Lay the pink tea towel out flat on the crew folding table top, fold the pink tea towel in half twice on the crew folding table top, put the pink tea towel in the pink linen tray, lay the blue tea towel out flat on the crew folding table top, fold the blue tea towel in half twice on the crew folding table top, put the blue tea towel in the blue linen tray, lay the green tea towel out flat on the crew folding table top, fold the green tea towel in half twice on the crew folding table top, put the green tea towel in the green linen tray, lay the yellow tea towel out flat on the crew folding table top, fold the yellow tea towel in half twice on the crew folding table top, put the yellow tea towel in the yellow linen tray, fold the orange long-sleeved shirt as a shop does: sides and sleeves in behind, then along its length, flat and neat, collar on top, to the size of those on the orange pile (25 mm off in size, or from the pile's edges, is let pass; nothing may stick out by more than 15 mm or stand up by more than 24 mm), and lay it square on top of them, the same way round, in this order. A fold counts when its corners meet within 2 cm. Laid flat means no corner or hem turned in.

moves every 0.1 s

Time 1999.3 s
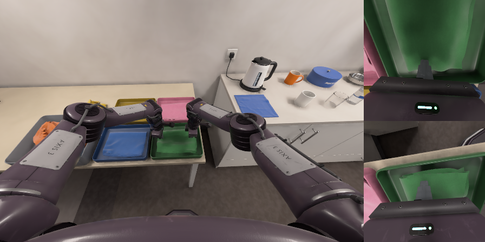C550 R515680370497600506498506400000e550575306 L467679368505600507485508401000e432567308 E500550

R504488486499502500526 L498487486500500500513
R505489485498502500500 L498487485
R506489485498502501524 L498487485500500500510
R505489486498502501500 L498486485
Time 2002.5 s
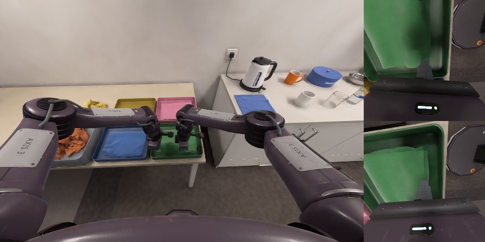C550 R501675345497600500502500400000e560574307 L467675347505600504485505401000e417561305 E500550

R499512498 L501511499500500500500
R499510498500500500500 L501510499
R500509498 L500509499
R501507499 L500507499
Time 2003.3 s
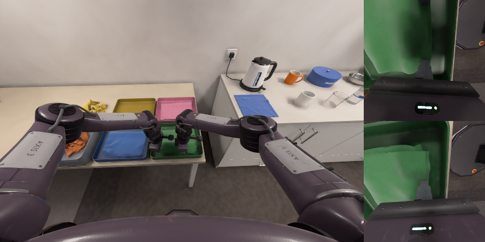C550 R501682345497600500502500400000e556578306 L467682347505600504485505401000e419565306 E500550

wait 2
L500501498
R502500499 L500502498
R503500499e496497500 L500503498
R505501499
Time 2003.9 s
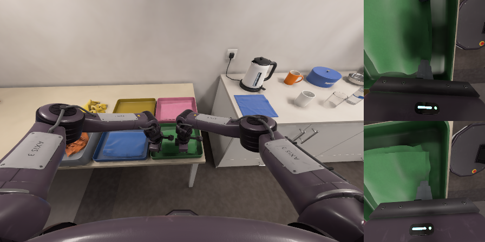C550 R501682346497600500502500400000e556578307 L467683347505600504485505401000e419566306 E500550

R508501499 L500504498
R510501498
R512500499
R512500500
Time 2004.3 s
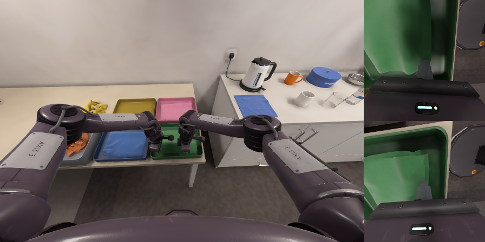C550 R504683346496600500502500400000e559577307 L467683348506600504485505401000e420566306 E500550

R512500500
R511500499
R511500499
R511500500
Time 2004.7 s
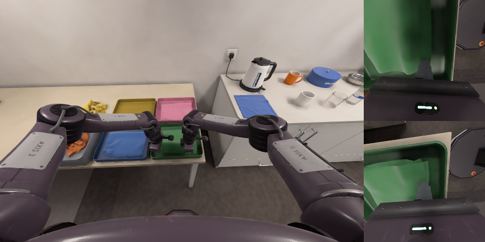C550 R508683346496600500502500400000e563577307 L467683347505600504485505401000e420566306 E500550

R512500500
R512500500
R511500500
R510500500
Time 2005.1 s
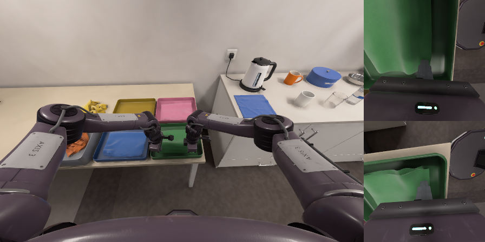C550 R513683346496600500502500400000e567577306 L467683347505600504485505401000e420566306 E500550

R510500500
R511500500
R510500500
R509500500
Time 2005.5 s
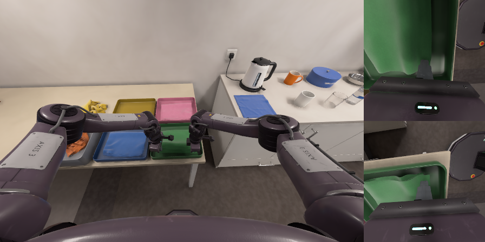C550 R517683346496600500502500400000e570576306 L467683347505600504485505401000e420566306 E500550

R507500499
R504500499
hold
L499504498
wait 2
L499503498
R501499499 L499502498
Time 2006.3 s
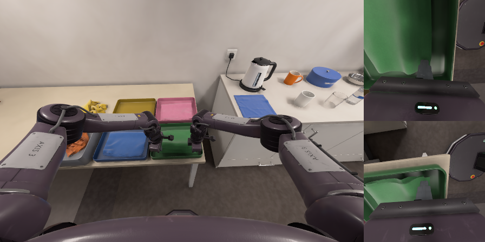C550 R519683346496600500502500400000e571576306 L467683347505600504485505401000e420566306 E500550

R500496499 L499500499
R500494499 L499497499
R500492500 L499493499
R500491501500501500516 L499490500500500500514
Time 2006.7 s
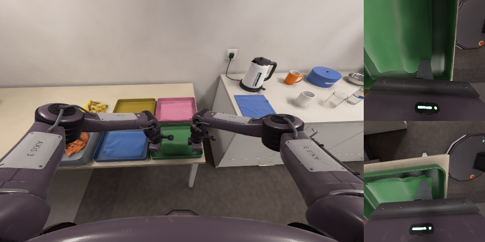C550 R519681346497600500501500400000e572575305 L467681347505600504485505401000e419565305 E500550

R500489504500502500500 L499486501501500500509
R501488506500503500530 L499484502501500500515
R501486508500504500500 L498483503501500500500
R502486509500504500540 L498482504501500500519
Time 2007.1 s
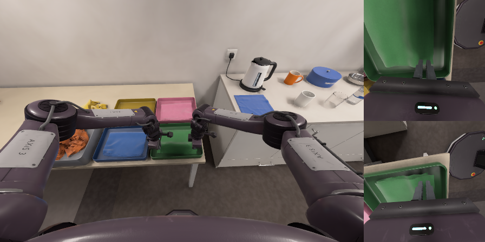C550 R519676349497600500497500400015e573573306 L466675348505600505485506401010e416562305 E500550

R502486509500504500530 L498482505
R502487509500504500530 L498482504501500500507
R502487509500504500500 L498483504
R502489507500504500500 L499485504501500500500
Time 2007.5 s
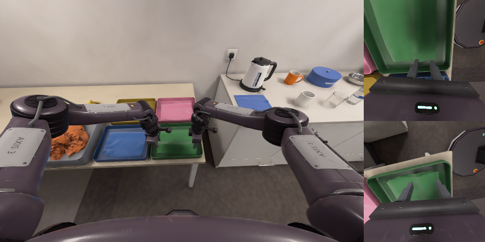C550 R520671353497600500492500400059e572570307 L465668350505600507485507401029e414558305 E500550

R501492504500503500500 L499490503
R501495502 L499494501
hold
hold
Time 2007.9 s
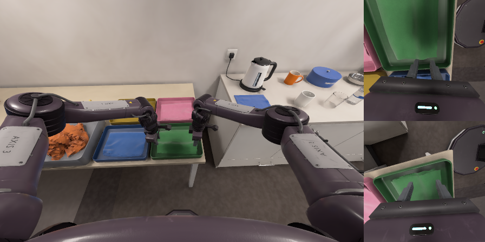C550 R520668355497600500488500401059e572569307 L465665352506600507485508401029e413556304 E500550

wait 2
R501500498500499500505
R502501499500498499506
R505503500501496499500
R506505501501494499510
